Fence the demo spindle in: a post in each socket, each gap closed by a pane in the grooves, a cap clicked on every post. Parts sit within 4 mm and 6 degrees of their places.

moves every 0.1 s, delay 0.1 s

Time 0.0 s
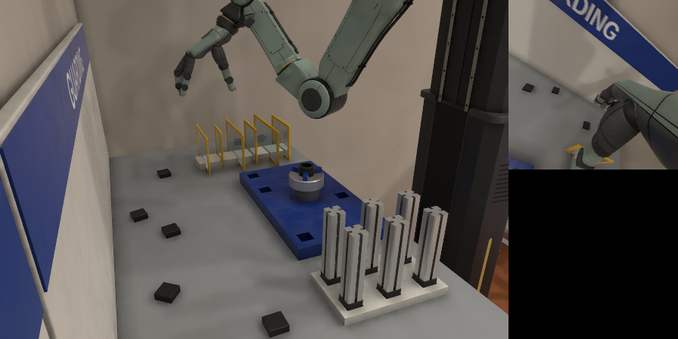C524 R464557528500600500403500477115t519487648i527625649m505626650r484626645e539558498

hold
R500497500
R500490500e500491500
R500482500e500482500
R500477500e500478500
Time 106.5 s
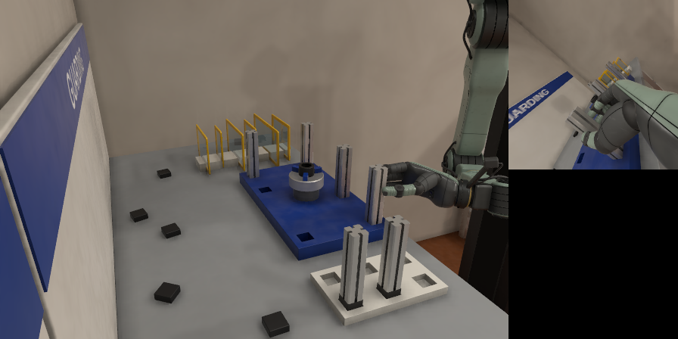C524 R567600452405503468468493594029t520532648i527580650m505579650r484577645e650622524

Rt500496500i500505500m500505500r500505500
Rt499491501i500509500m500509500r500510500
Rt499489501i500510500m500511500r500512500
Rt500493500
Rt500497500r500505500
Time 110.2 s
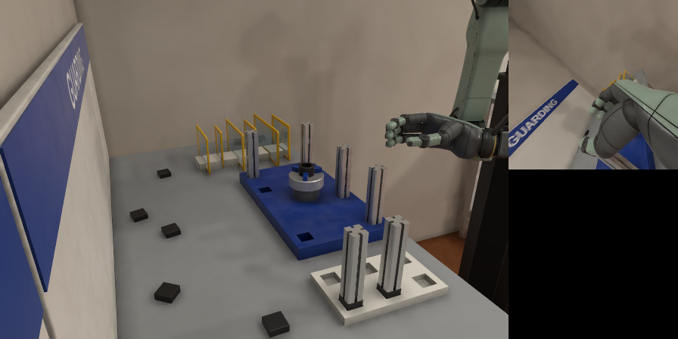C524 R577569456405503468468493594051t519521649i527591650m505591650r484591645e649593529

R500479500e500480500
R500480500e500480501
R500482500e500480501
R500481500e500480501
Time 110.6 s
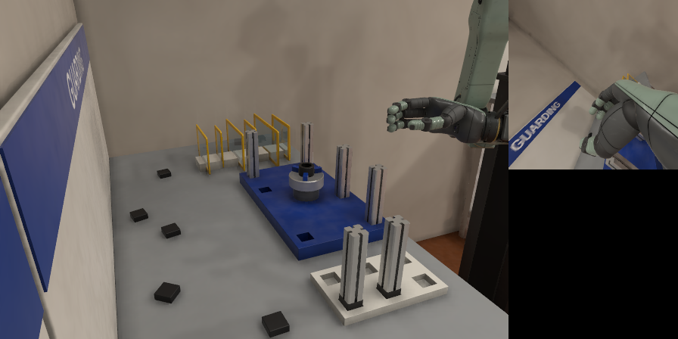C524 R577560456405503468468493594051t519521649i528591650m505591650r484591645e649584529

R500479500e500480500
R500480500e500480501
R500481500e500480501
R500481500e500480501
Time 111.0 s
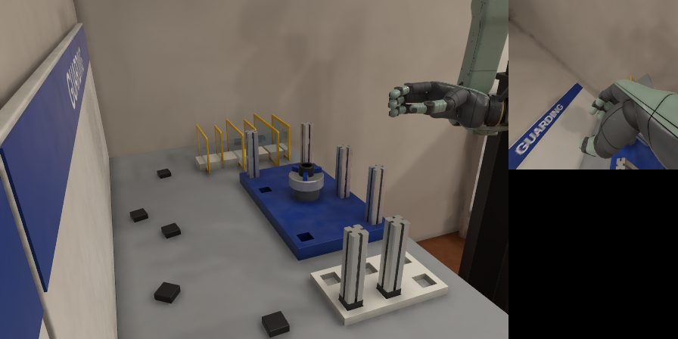C524 R577551456405503468468493594051t519521649i527591650m505591650r484591645e649575529

R500479500e500480500
R500479500e500480500
R500480500e500480501
R500480500e500480501
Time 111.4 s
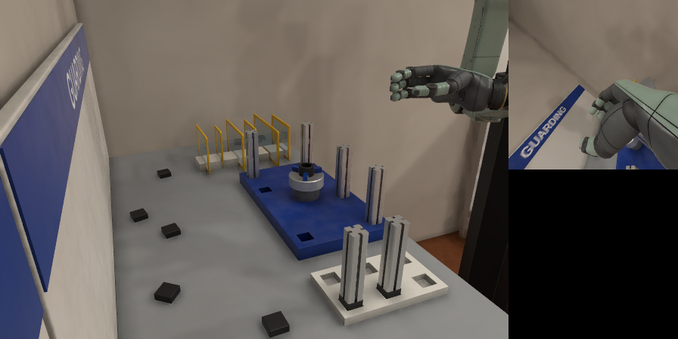C524 R577543456405503468468493594051t519521649i528591650m505591650r484591645e649569529

R500480500e500480501
R500482500e500480501
R500485500e500480502
R500490500e500484502
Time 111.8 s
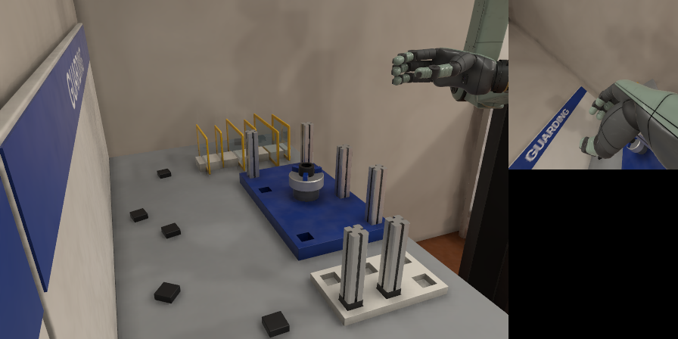C524 R577534456405503468468493594051t519521649i527591650m505591650r484591645e649557529

R500495500e500491501
hold
hold
R499500498502498499500t500503500i500498500m500498500r500499500
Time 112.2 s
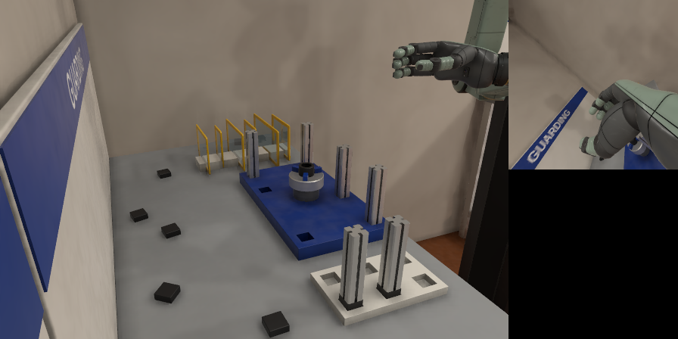C524 R577532456405503468468493594051t519521649i527591650m505591650r484591645e649555529

R498501495504497498500t500504500m500499500r500498500
R496504492507495496500t500509499i500495499m500498499
R494506489510492495500t500501500i500499500m500499500
R493507487511491494500
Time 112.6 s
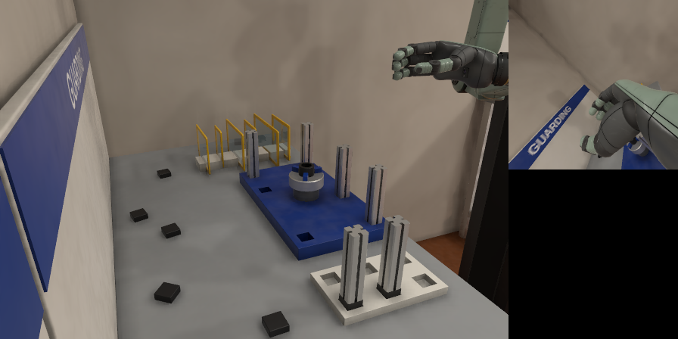C524 R576533454407508464463488592045t520525649i527589650m505590650r484590645e649555530

R493507486512491494500
R494507485512490494500t500498500
R494508485512490493500
R494508485512490493500
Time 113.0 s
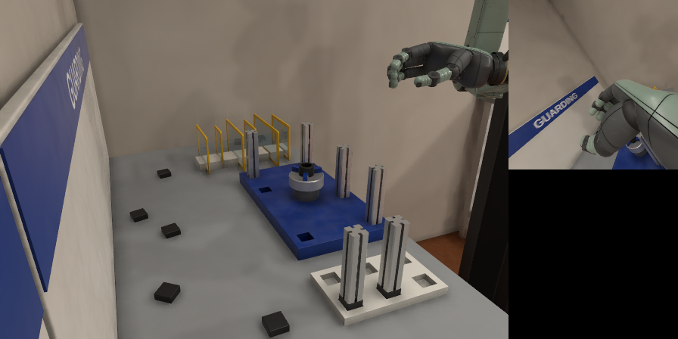C524 R572538446416526453447475581045t519524649i527589650m505589650r484589645e650554532

R493507485512490494500
R493508485512490494500
R493508485512490493500
R492508484512490493500
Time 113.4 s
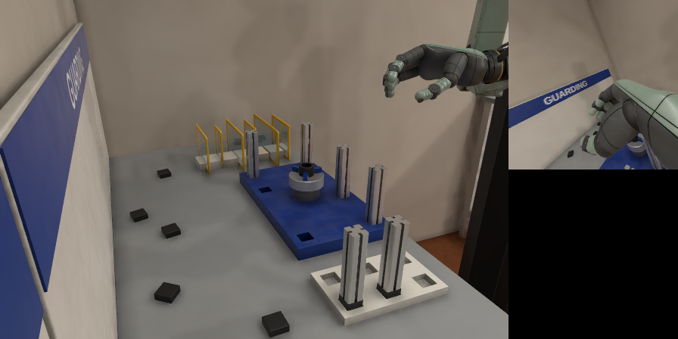C524 R570542440425541448435468569046t519524649i527589650m505589650r484589645e652554532

R492508484512490494500
R492508485512490494500
R492508485512490493500
R492508484512490493500
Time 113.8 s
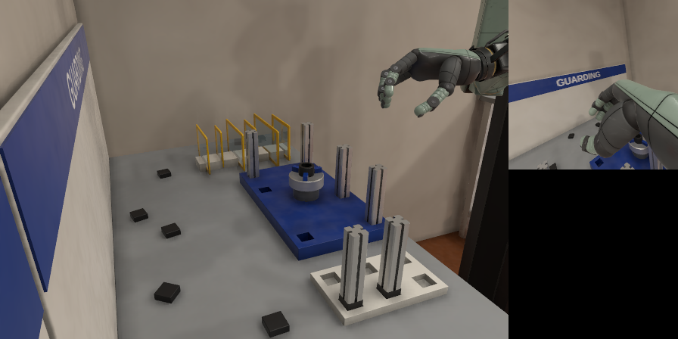C524 R567547433438558447422464552046t519524649i527589650m505589650r484589645e653555527

R492507483512490494500
R492508482512490494500
R491508482512490494500
R491508483512491494500
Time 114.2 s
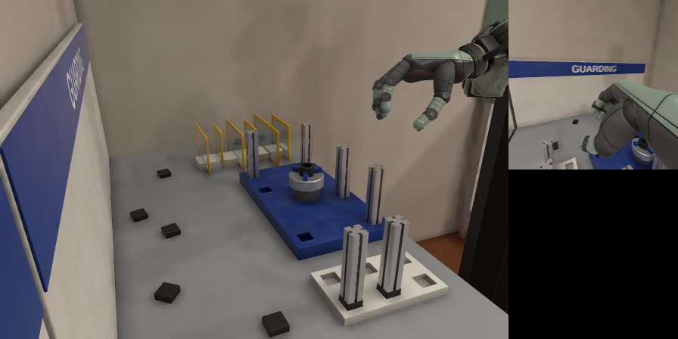C524 R564552424454575452411465529046t519524649i527589650m505589650r484589645e650557517

R492508484512491493500
R493508484512490493500
R492508483512490494500
R492509483512490494500
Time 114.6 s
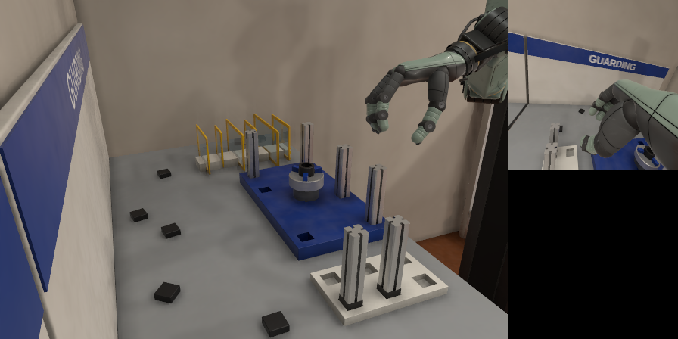C524 R561556417469587461405470509046t519524649i527589650m505589650r484589645e644557505

R492509483512490493500
R492508483512491493500
R492508482512491494500
R492508481512490494500
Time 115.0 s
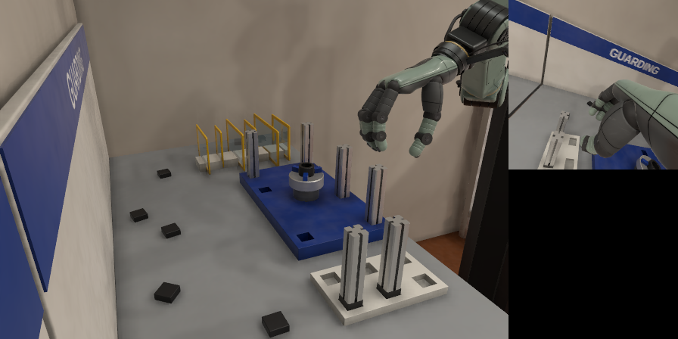C524 R558560410483595475402480490046t519524649i527589650m505589650r484589645e636555493

R492508482512490494500
R493508482512491494500
R493509482512491494500
R496515480509492495500
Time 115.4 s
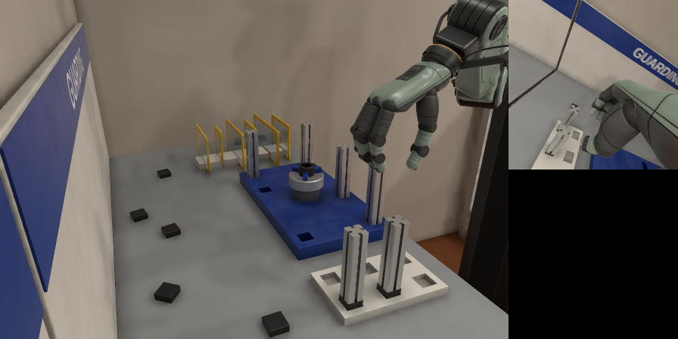C524 R555565403495600492404493473046t519524649i527589650m505589650r484589645e627551480

R499522480506495496500
R502529484503498498500
R503532488
R502527495
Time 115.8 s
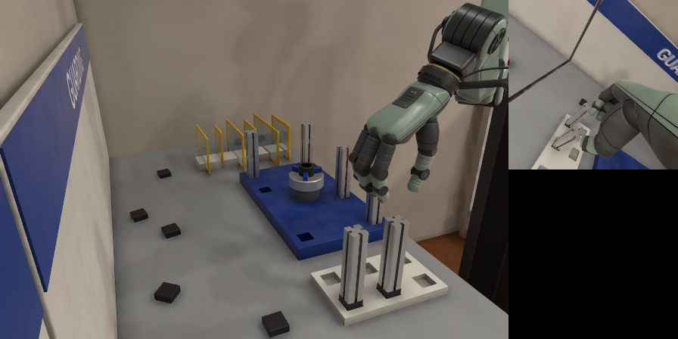C524 R555576395501600501406501467046t519524649i527589650m505589650r484589645e625549476

R501518500
R500509501
hold
hold
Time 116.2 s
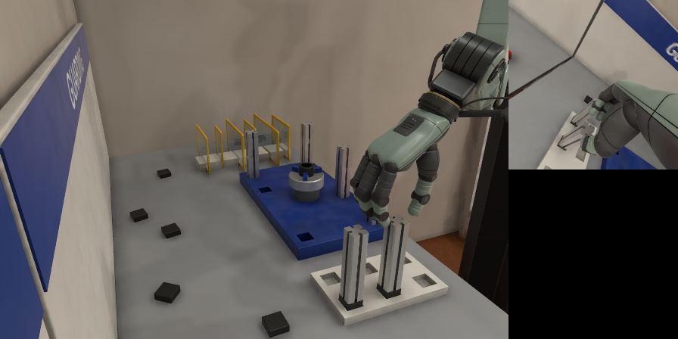C524 R555582394500600500406500467046t519524649i527589650m505589650r484589645e626550478

R502503500
R503506500
R502510500
R502513500
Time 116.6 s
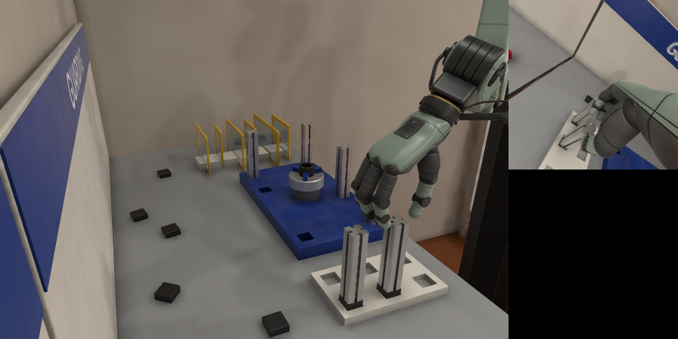C524 R556584394500600500406500467046t519524649i527589650m505589650r484589645e627550479

R502514500
R501513500
R500510501
R499507501
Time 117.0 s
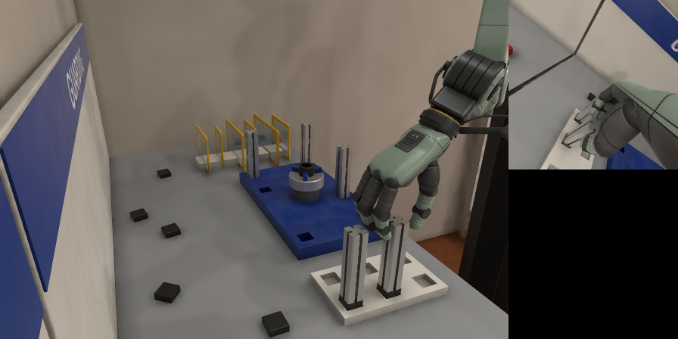C524 R556590394500600500406500467046t519524649i527589650m505589650r484589645e628551480

hold
R500501500
hold
hold
Rt500501500i500498500m500498500r500498500
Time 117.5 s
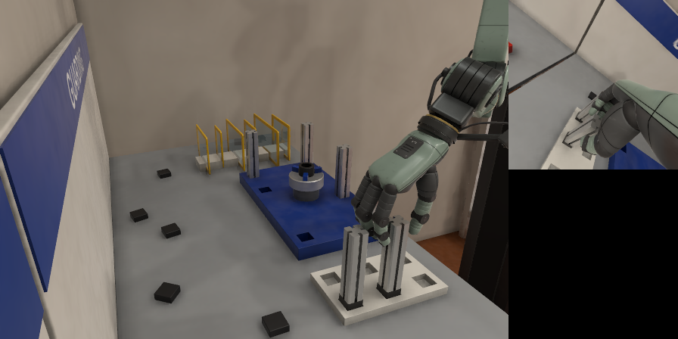C524 R556592394500600500406500467046t519524649i527589650m505589650r484589645e628551480

Rt500505500i500494500m500494500r500495500
Rt500508500i500491500m500491500r500491500
Rt500511500i500489500m500490500r500490500
Rt500510500i500494500m500495500r500495500
Rt500503500i500495500m500494500r500495500
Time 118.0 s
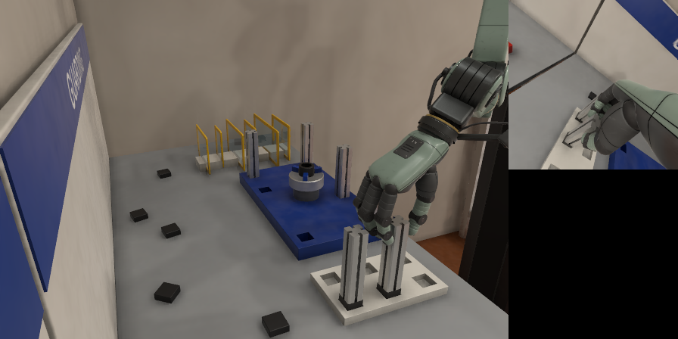C524 R556592394500600500406500467028t519532649i527579650m505579650r484580645e628551480

Rt501508498i500494498m500497499r500494500
Rt502519494i499487496m501494497
Rt503528490i499484494m501493496
hold
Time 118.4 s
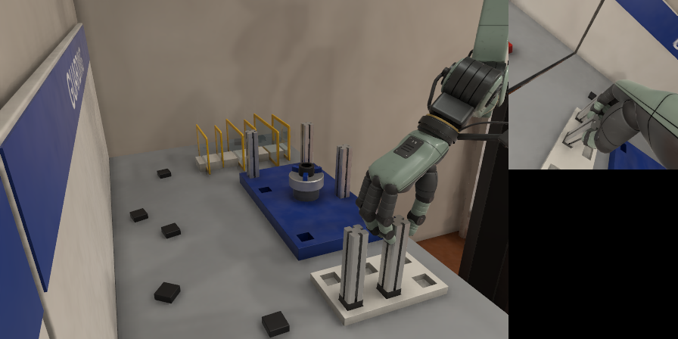C524 R556592394500600500406500467025t520534649i527577650m505578650r484574645e628551480

Rt503528490i500481494m500490497r500498500
Rm500489497
hold
R500499500
R500498500t502527491
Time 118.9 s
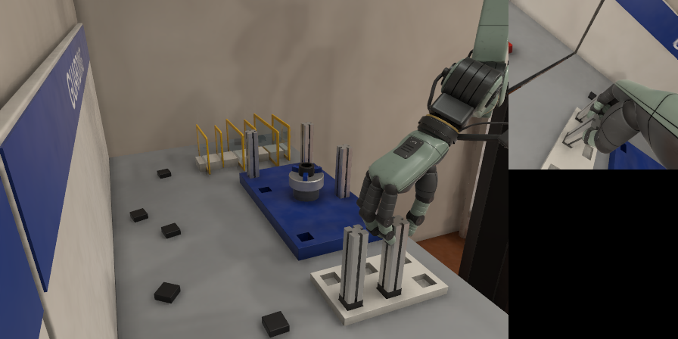C524 R556592394500600500406500467024t520535648i528578650m505578650r484571645e628551480

R500495500t502525491i499482494m501490496
R500492500t502524492i499483495
R500491500t502523493i499484495m500491497
R500488500
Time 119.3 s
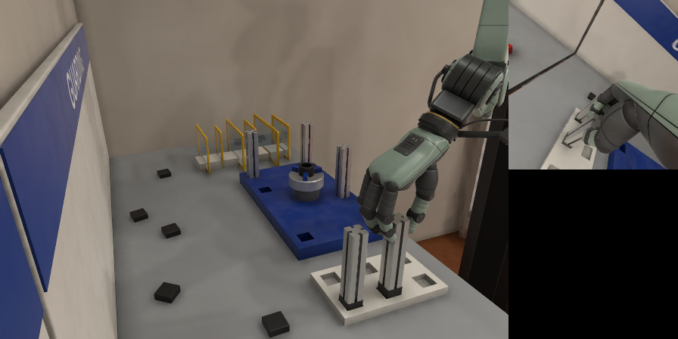C524 R556589394500600500406500467024t520534648i528577650m506578650r484571645e628551480

R499486500t502522493
R499485500i499485496
R500484500t502521494m501492497
R500483501
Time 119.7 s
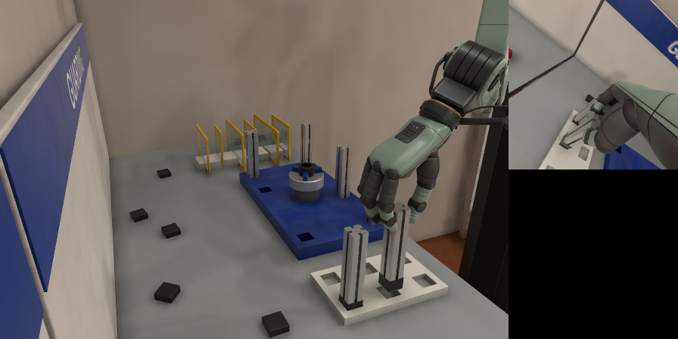C524 R556583394500600500406500467024t520534648i528578650m505578650r484571645e627550478

R499484502
R492487512i499486496
R484490523
R478495534t502520494i499487496
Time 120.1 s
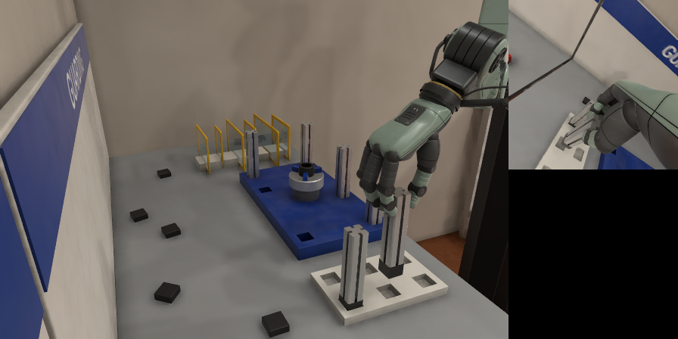C524 R553577398500600500406500467025t520534648i528577651m506578650r484571645e626550480

R475497539
R474498541t502519495m500493497
R474499541
R475500541
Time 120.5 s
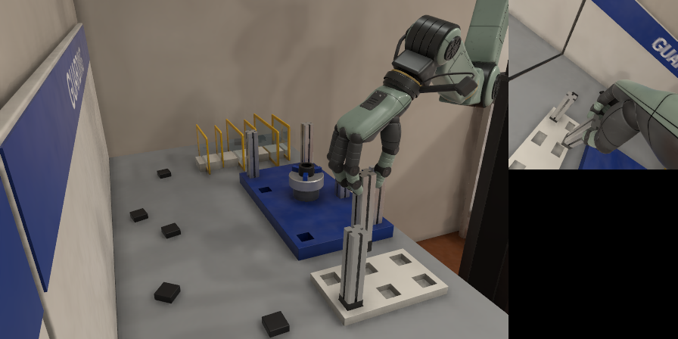C524 R544576413500600500406500467025t520534648i527577651m505578650r484571645e625552486

R476500541
R476499540t502521494
R475498540
R474499540
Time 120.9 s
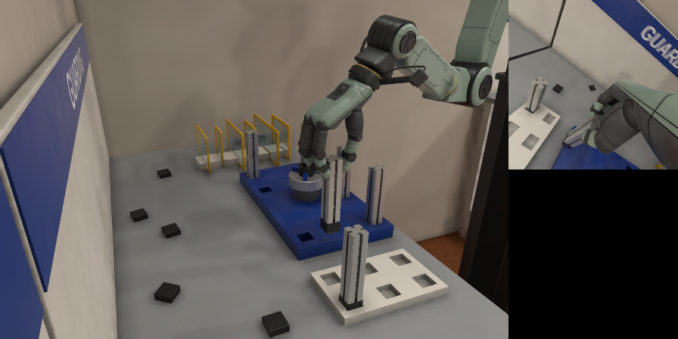C524 R533576431500600500406500467025t520534649i527577650m505578650r484571645e623553492

R474500540501500500500
R475500540
R476499540
R477499541
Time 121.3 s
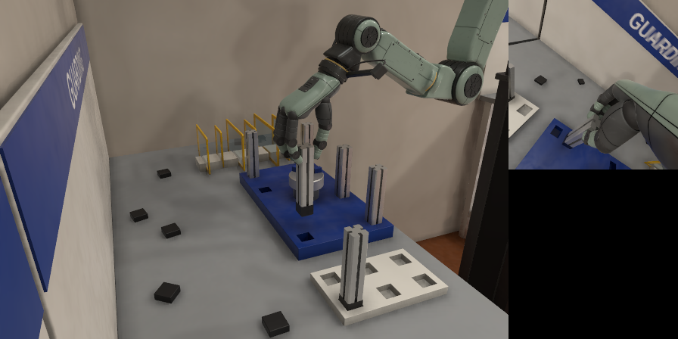C524 R520576451501600500406501466025t520534649i527577650m505578650r484571645e618552498

R478500542
R480501543
R482501543
R483501543
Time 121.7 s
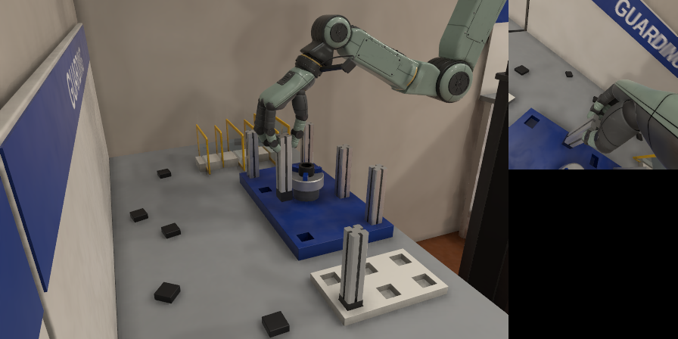C524 R510577470501600500406500466025t520534648i527577650m505578650r484571645e614551503

R484501544
R485506541
R488512535
R491512524
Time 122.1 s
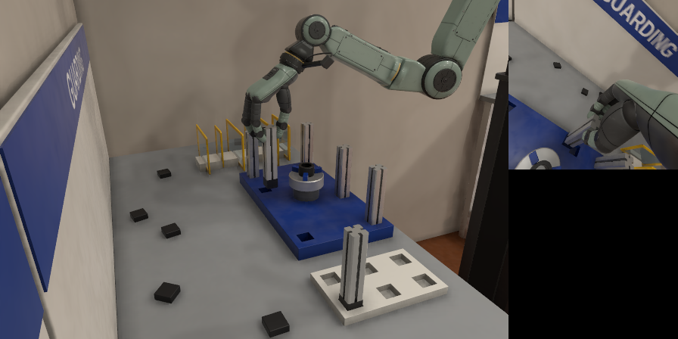C524 R504579488501600500406501466025t520534648i527577650m505578650r484571645e611550508

R495510514
R498506506
hold
hold
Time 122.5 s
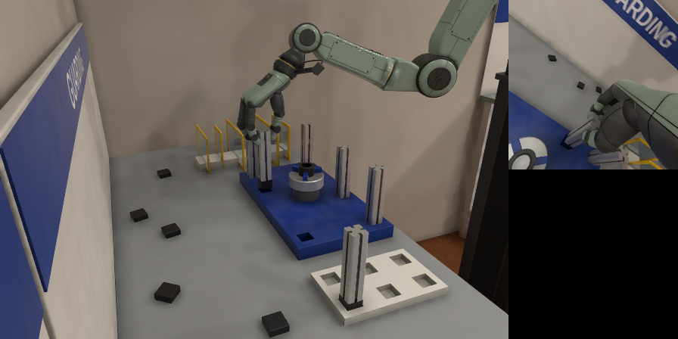C524 R501583494500600500406500466025t520534648i527577650m505578650r484571645e610550509

hold
R501501500500500501500
R501502501
R502502502499499501500
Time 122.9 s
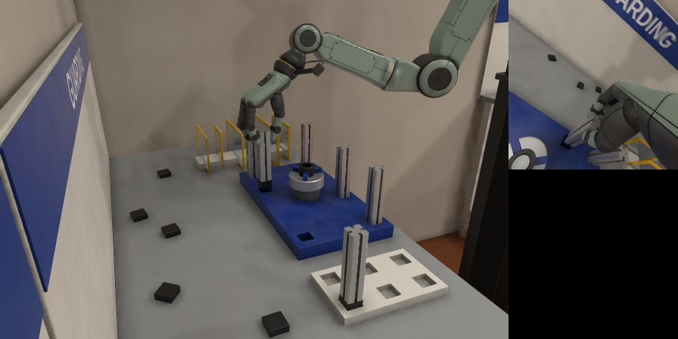C524 R502583494500600500406500466025t520534648i527577650m505578650r484571645e611551509

R502502502
R501502501500500501500
R500502500
R500502500
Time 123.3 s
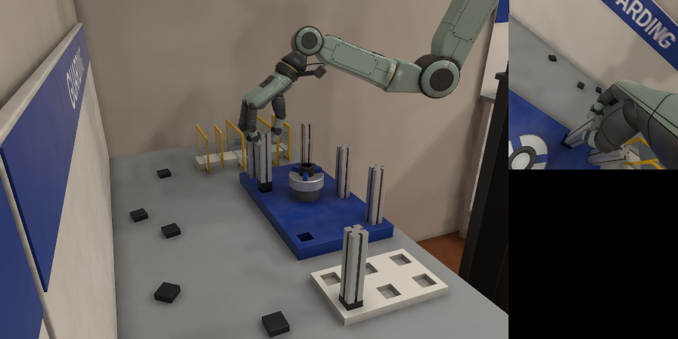C524 R502584495498600500406498466025t520534648i527577650m505578650r484571645e612551510

R500503500
R500504500
R501505500
R500505500
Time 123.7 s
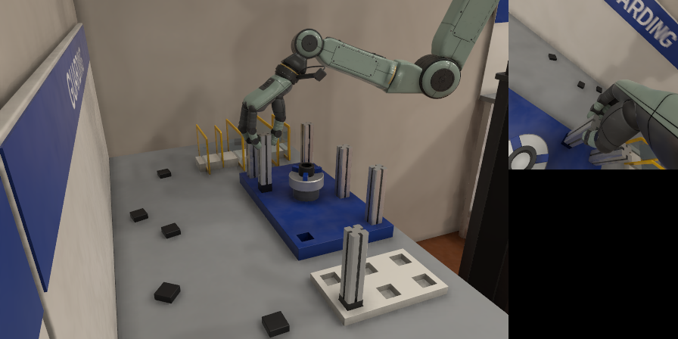C524 R502586495498600500406498466025t520534648i527577650m505578650r484571645e613551510

R500505500
R500504500
R500505500
R499505500
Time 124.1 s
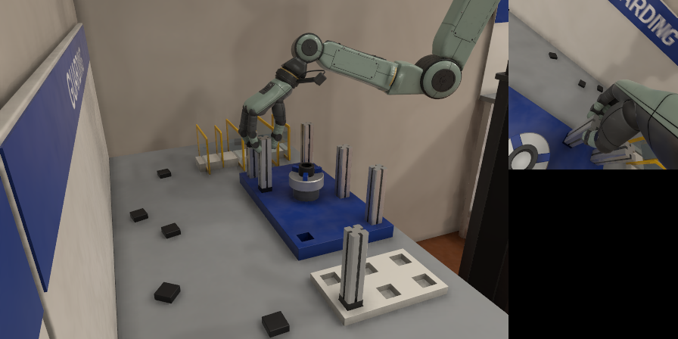C524 R502589495498600500406498466025t520534648i527577650m505578650r484571645e613551510

R500505500
R500505500
R501505500
R501504500
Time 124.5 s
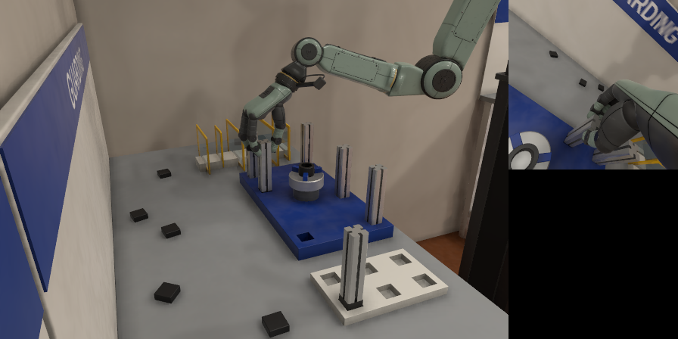C524 R502591495498600500406498466025t520534648i527577650m505578650r484571645e614552510

R500504500
R500505500
hold
Ri499486496
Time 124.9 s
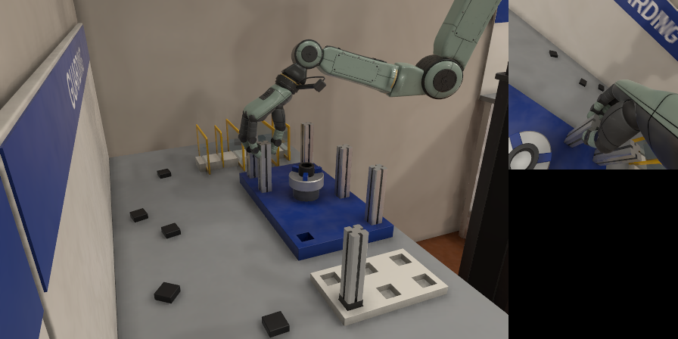C524 R502592495498600500406498466024t520534648i527577650m505578650r484571645e614551510

hold
Rt502522493i500486495
R499500500500500500500
hold
Rt502521494
hold
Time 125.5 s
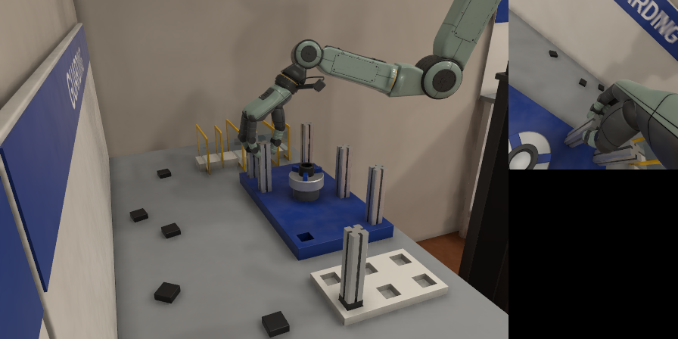C524 R501592495498600500406498466024t520534648i528577650m505578650r484571645e614552510

hold
R500499500
hold
hold
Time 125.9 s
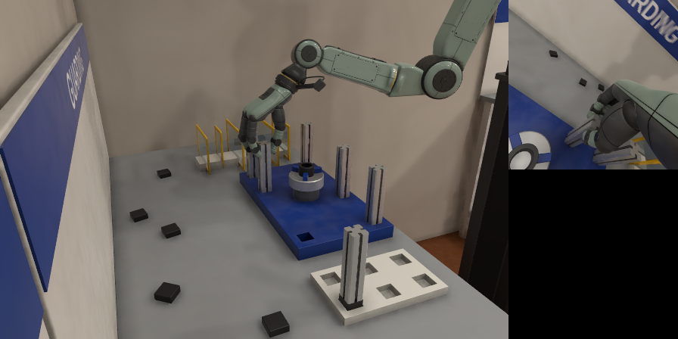C524 R502592495498600500406498466024t520534648i528577650m505578650r484571645e614551510

hold
R500500500t502517496i499488497m500494498
Rt501507499i500496499m500498499
Rt500499500i500501500m500501500
Rr500501500
Ri500501500m500501500r500502500
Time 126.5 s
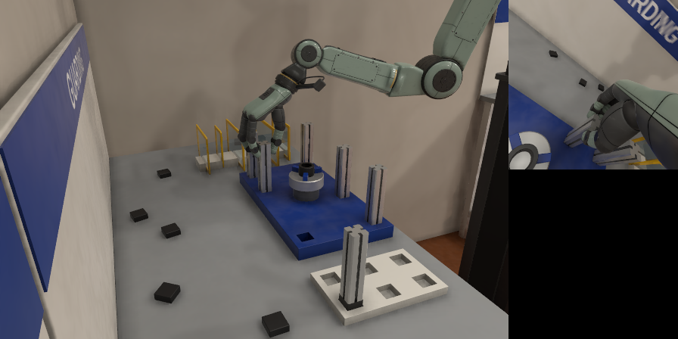C524 R502592495498600500406498466027t520532649i528579650m505579650r484571645e614551510

Rt500500499m500501500
Rt500498500i500502500m500503500r500503500
Rt500494500i500507500m500506500r500508500
Rt500490500i500510499m500508499r500511500
Rt500493500i499507500m500506500r500511500
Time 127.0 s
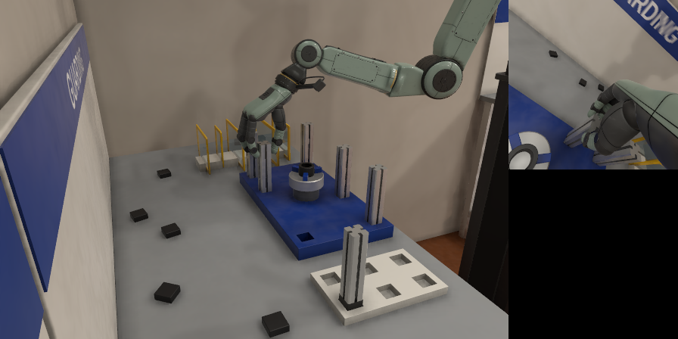C524 R501592495498600500406498466040t520527648i528585650m505585650r484580645e614551510

Rt500497500r500509500
hold
hold
hold
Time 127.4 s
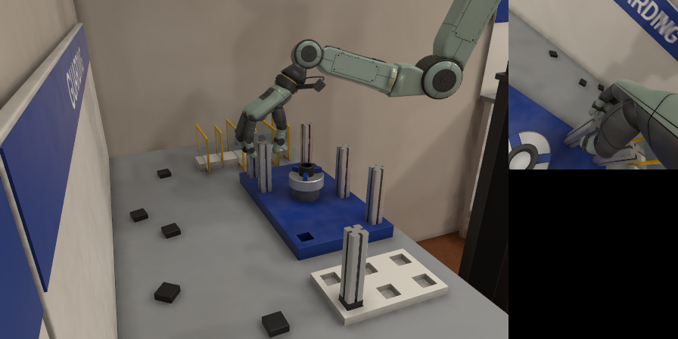C524 R501592495498600500406498466046t520523648i527588650m505588650r484589645e614552510

R501499500
R502497500500500499500
R501492500
R500486500
R500483499500500499500
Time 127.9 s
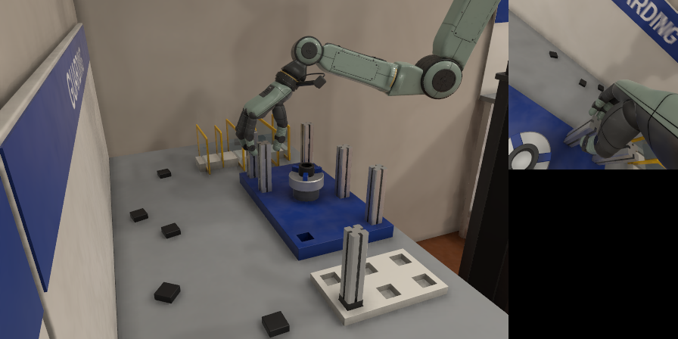C524 R502589495499600500406499466046t520523648i527588650m505588650r484589645e613551510

R500483499
R500487499501501499500
R501491500
R500495500
